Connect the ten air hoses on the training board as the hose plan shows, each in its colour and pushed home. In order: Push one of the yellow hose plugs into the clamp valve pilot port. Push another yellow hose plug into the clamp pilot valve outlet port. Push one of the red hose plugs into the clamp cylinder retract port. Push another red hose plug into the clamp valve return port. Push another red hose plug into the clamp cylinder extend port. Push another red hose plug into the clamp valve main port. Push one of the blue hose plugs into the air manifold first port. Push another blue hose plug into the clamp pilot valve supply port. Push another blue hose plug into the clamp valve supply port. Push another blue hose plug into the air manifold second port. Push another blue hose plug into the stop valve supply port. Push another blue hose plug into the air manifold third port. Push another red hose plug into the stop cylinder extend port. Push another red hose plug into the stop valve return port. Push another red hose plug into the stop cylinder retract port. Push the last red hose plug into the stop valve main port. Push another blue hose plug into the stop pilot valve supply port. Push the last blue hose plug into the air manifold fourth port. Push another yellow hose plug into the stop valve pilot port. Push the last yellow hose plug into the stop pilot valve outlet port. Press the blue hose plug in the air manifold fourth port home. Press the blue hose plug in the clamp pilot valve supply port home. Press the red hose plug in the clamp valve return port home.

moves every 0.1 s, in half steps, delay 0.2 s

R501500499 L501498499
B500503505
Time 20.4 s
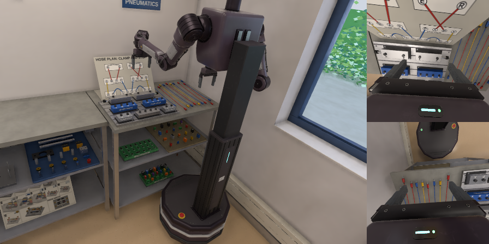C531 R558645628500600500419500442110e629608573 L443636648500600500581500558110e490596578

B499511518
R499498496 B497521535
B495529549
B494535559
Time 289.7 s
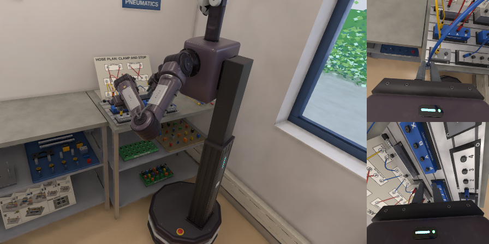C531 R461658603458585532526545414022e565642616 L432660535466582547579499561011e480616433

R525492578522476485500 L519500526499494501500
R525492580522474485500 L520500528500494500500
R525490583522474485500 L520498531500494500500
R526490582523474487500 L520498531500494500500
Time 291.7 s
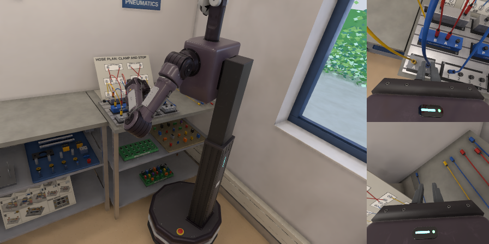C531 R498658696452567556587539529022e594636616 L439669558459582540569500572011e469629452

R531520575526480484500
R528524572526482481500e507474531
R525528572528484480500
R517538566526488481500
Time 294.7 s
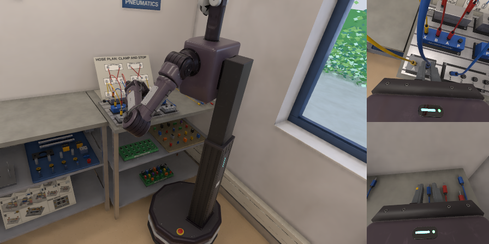C531 R504683733452557567581500558022e587627632 L437672559459582540570500572011e468627451

L501504499
L500504497
L500504497
L502506496
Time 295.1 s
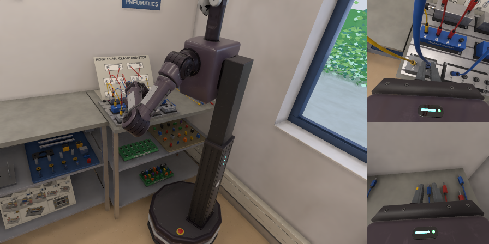C531 R504683733452557567581500558022e587627632 L437674559459582540570500572011e468626451

L502508496
L500510497
L500500497
hold
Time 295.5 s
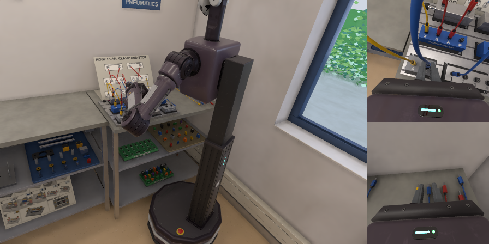C531 R504683733452557567581500558022e587627632 L437674559458581541569500572011e467625450

hold
hold
hold
hold
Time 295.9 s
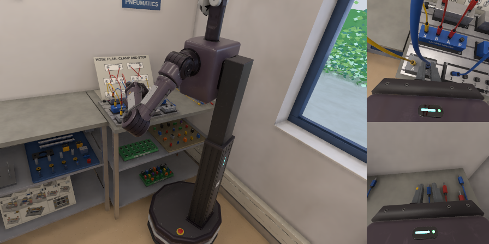C531 R504683733452557567581500558022e587627632 L437674559459582540570500572011e468626451

L500500497
L500502497
L500504497
L500506497
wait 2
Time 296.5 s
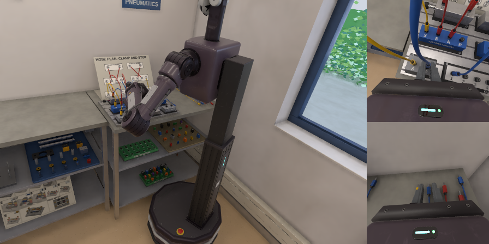C531 R504683733452557567581500558022e587627632 L437674559458581540569500572011e467626450

L499506499
L500506500
hold
L500506497
L499504496
hold
L499502499500498500500
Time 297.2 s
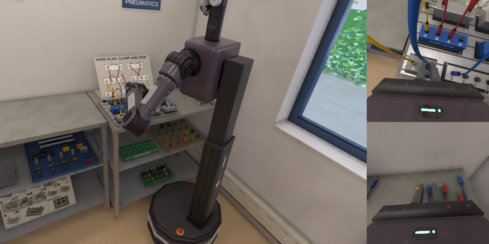C531 R504683733452557567581500558022e587627632 L437675559458581540569500572011e467626450

L500504497
L500504497
L500506497
L500510497
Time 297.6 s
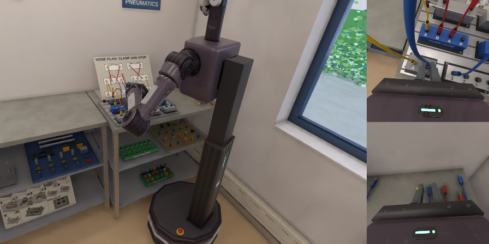C531 R504683733452557567581500558022e587627632 L437675559458582540569500572011e467626450

L500510497
L500508497
L500510497
L500512497
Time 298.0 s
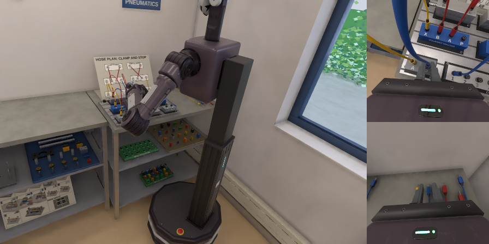C531 R504683733452557567581500558022e587627632 L437676559458581540569500572011e467625449

L500514497
hold
L499514496500500500500
hold
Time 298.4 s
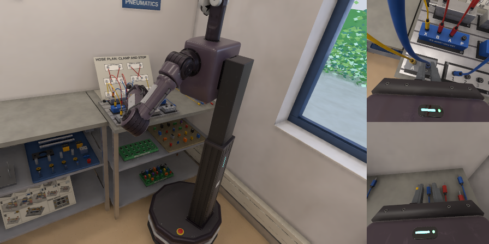C531 R504683733452557567581500558022e587627632 L437677559458581540569500572011e467625449

L499512496
L499514496
L499500499500500500500
hold
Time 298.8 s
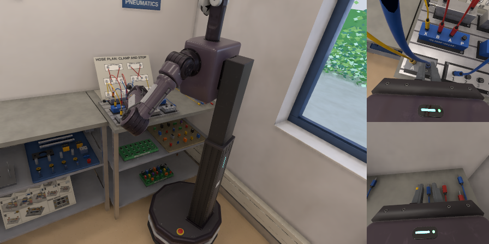C531 R504683733452557567581500558022e587627632 L437677559457581541569499573011e466624449

hold
hold
hold
hold
L500504497
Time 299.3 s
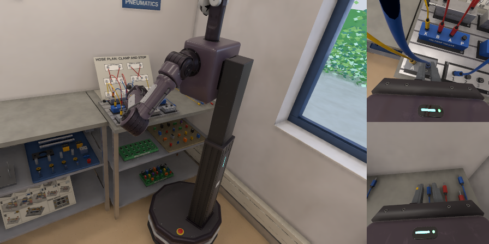C531 R504683733452557567581500558022e587627632 L437677559458581541569499573011e467624449

L500508497
L500512497
L500514497
L499518499
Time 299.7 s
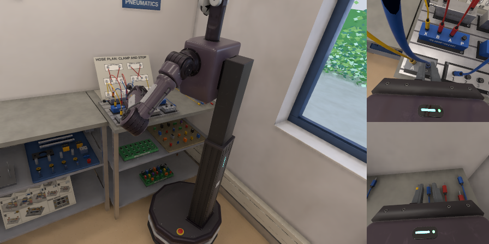C531 R504683733452557567581500558022e587627632 L437677559457580541569499573011e466624448

L499520499
L499500499500500500500
hold
hold
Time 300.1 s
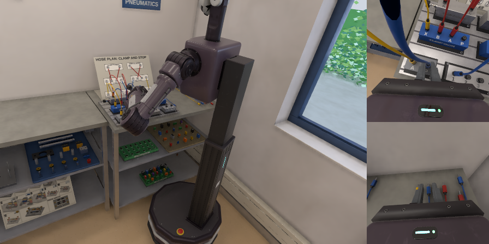C531 R505683733452557567581500558022e587627632 L437677559457580541569499573011e466623448

L499500499500500500500
hold
hold
L499500499500500500514
